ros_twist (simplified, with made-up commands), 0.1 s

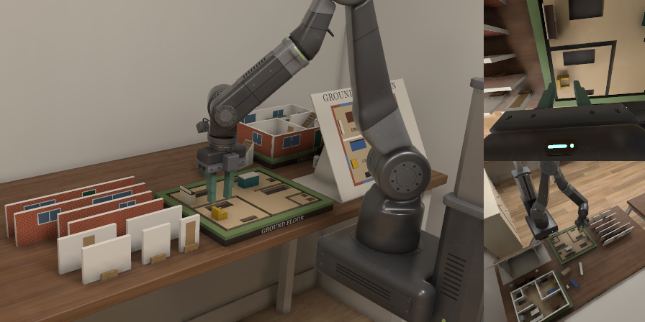R 350 273 881, 0 0 -100, -1 -100 0, 36. Base. Camera -667 1121 1460, 70 -63 -35, -65 -76 6

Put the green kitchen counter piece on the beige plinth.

twist: {linear: {x: 0.158, y: -0.105, z: 0.057}, angular: {x: 0.01, y: -0.01, z: -0.24}}
gripper: {position: 0.036}
cmd_vel: {linear: {x: 0.000, y: 0.000}, angular: {z: 0.00}}
